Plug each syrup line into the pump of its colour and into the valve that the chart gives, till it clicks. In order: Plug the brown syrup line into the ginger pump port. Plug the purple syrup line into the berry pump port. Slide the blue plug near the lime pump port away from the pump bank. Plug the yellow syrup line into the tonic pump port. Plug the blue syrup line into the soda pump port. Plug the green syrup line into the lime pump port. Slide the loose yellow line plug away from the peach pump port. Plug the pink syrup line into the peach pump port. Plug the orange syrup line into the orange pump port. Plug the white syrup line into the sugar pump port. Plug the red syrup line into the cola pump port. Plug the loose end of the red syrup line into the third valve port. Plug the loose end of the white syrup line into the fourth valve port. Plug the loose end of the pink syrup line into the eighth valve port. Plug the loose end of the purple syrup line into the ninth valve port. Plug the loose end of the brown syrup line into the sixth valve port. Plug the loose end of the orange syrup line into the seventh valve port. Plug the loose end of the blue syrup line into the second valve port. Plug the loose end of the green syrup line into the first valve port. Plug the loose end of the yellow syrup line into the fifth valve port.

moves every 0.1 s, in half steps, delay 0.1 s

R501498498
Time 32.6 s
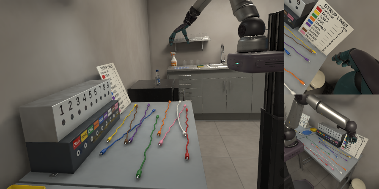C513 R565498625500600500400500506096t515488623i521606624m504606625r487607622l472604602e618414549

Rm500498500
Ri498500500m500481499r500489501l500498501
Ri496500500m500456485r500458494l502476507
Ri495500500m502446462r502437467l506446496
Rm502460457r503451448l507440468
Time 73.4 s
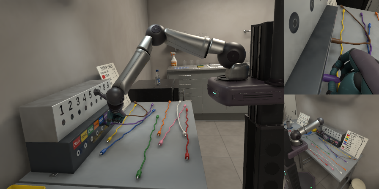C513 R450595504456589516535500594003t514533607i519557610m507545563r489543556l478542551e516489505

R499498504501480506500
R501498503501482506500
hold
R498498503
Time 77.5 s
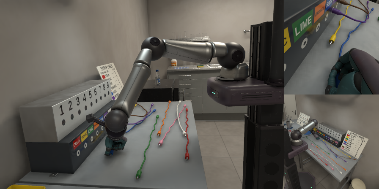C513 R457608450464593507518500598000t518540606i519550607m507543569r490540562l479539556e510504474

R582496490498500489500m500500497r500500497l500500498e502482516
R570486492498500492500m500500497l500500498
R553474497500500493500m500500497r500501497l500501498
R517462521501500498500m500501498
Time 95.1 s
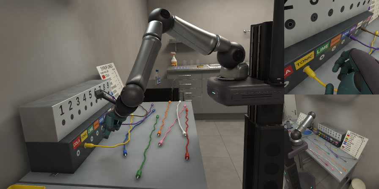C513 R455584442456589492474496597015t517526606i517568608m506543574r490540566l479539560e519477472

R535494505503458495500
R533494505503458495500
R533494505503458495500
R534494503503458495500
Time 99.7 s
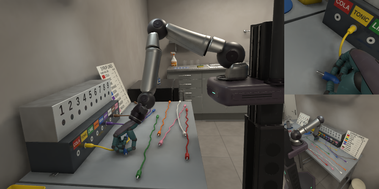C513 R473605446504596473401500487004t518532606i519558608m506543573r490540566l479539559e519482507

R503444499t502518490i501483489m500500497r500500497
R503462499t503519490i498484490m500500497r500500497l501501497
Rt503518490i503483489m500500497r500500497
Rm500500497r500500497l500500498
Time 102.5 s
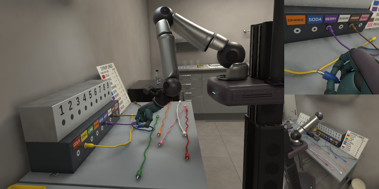C513 R490590473468593480446499584003t518534606i518558608m506545562r490542556l478541551e526469508

R458506527499544504500
R455510528499544504500e481530497
R452512528499544504500e479534498
R452512525498544503500e479536498
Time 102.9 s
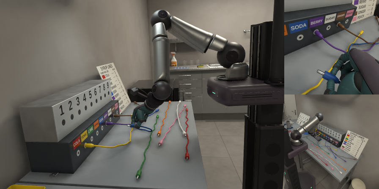C513 R482591478461591489471499596003t518534606i518558608m506545562r490542556l478541551e523473506

R448510523498544503500
R443512524499544504500
R434514526499544504500
R424516526501540503500
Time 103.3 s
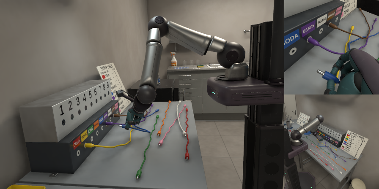C513 R471594483457591500499500600003t518534606i518558608m506545562r490542556l478541551e520480505

R418516525501532503500
R423516521499522502500
R437512518499514502500
R463506512
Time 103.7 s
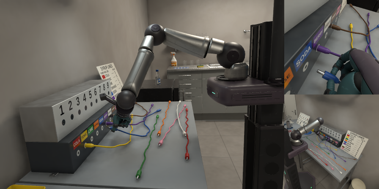C513 R457597487457590508518500598003t518534606i518558608m506545562r490542556l478541551e515488503

R485502504
hold
hold
R502498501
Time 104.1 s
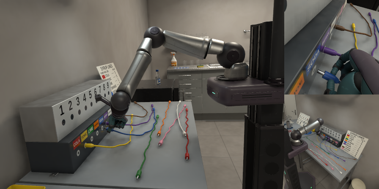C513 R453598488457590509520500598003t518534606i518558608m506545562r490542556l478541551e514491502

hold
R497498501
R492498502
R490498501
R492496502
R494492501
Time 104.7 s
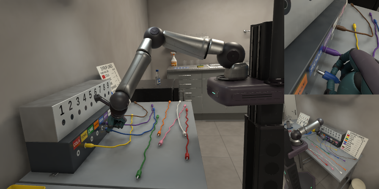C513 R452598488457590509520500598003t518534606i518558608m506545562r490542556l478541551e514492502

R496488502
R496486502
R496484502
hold
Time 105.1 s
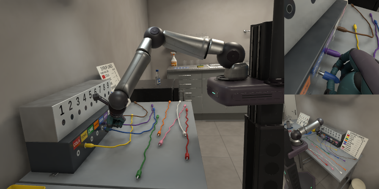C513 R451597488457590509520500598003t518534606i518558608m506545562r490542556l478541551e514491502

hold
R497494501
R497494501501502503500
hold
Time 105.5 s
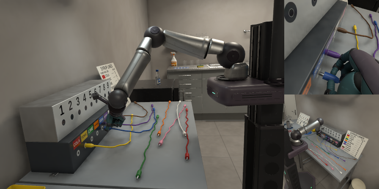C513 R451596488458590509520500598003t517534606i518558608m506545562r490542556l478541551e514491502

hold
R494494501500504500500
R490494501500510500500
R486492503501514503500
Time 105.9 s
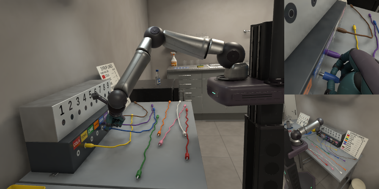C513 R450596488458590509522500598003t517534606i518558608m506545562r490542556l478541551e514491502

R483494503501514503500
R482494505501512506500
R479494505501512506500
R479496505501510506500
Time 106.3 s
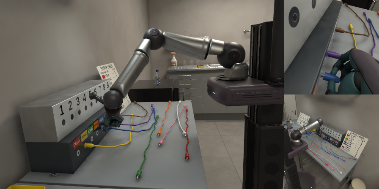C513 R449595488458590513529500596003t515534606i518558609m506545562r490542556l478541551e513493500

R479496505501506506500
R484496506502502508500
R488496507502500508500
R494496506502490508500
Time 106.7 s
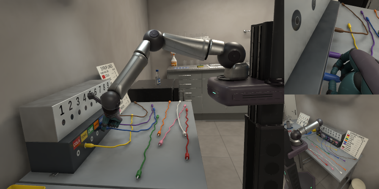C513 R447595488456588516534500594003t514534606i518559609m506545562r490542556l478541551e512495498

R501496503501482506500
R502496504501482506500
hold
hold
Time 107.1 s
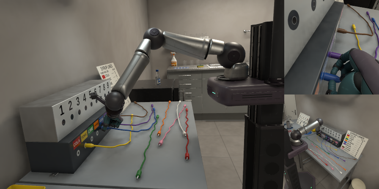C513 R447595489452587513526500597003t515534606i518558609m506545562r490542556l478541551e513493500

R499496502500500500500
hold
hold
R502498501500496500500
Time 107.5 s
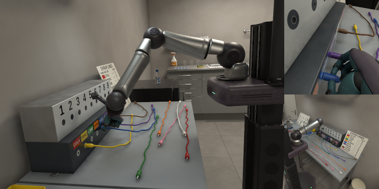C513 R447595489451587512525500597003t516534606i518558609m506545562r490542556l478541551e513492500

R504500501501492503500
R506500502501492503500
Rt503513493i503485491r500501500
R504498501500498500500t500505498i501495498
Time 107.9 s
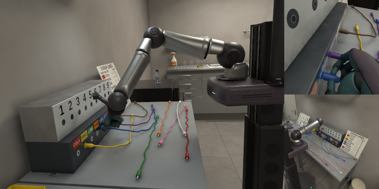C513 R448596489450586511522500598003t517534606i518558608m506545562r490542556l478541551e514491500

Rt499499500i500501500r500499500
Rt499496501i499503500r500499500
Rt499495501i499505500
Rt500492499i499509499m500499505r500500503l500500503
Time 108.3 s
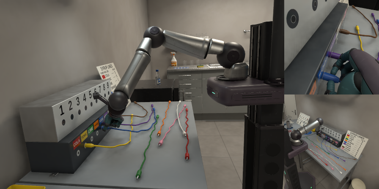C513 R448595489450586511521500598006t517532607i518560609m506545562r490542556l478541551e514491500

Rt500495500i499507499m500498507r500499504l500499503
Rt501498499m500499509r500499507l501498506
R504494501t501501500i500500499m500500506l500499503
R513472499i500499500m500500504r500500504l500500503
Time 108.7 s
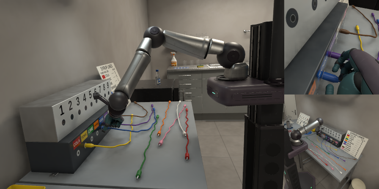C513 R448596489450586510521500598016t516525607i517568608m506543569r490541561l478540555e514491500

R524450492499496497500m500500502l500500502e517460514
R537440470501484496500r500500502e522448510
R547448445502472494500m500500501
R548466424503462495500l500500501
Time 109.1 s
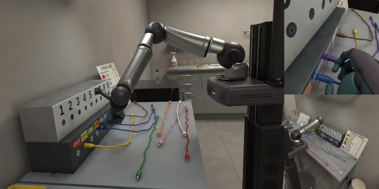C513 R451589486451587509517500598014t517526607i517568608m506543573r490541565l478540558e516485502

R545480415503458495500
R542490415504456493500
R540492416503456492500
R541492414503456492500
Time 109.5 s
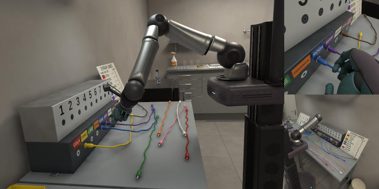C513 R460584471453588499492497600014t517526607i517568608m506543574r490541566l478540559e519478498

R542492415502456494500
R542492415503456495500l501499501
R541494417503454495500e503490478
R540492416504454493500e502492479
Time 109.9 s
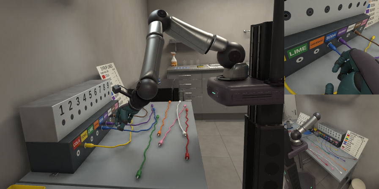C513 R467583455459591488465496593014t517526607i517568608m506543574r490541566l478539559e520475493

R538494415503456492500
R538494415503456492500
R540494416503456495500
R542492415503456495500
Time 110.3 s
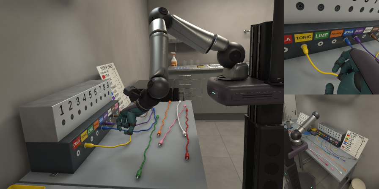C513 R474582439468593480440496580014t517526607i517568608m506543574r490540566l479539560e520473488

R542492415503456495500
R538498417503456492500
R537504419503454492500
R533520426502456494500e489520481
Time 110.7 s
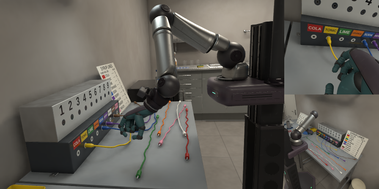C513 R482582423478594475420497560014t517526607i517568608m506543574r490540566l479539560e521472483

R530536434503456495500e483532479
R525562449503458495500e476548479
R517580463504462498500e472556481
R511582481504472498500e472562484
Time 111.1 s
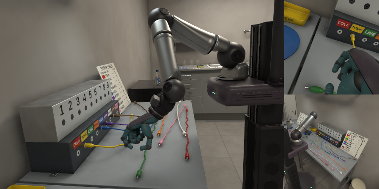C513 R488588410489596473406499535014t517526607i517568608m506543574r490540566l479539560e518477478

R504570493503480499500
R502544501
hold
hold
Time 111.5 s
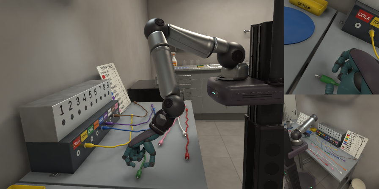C513 R489601407494596473402499521014t517526607i517568608m506543574r490540566l479539560e514486476

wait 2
R502498501
R500504500500498500500
R497516501498496499500
R494526501
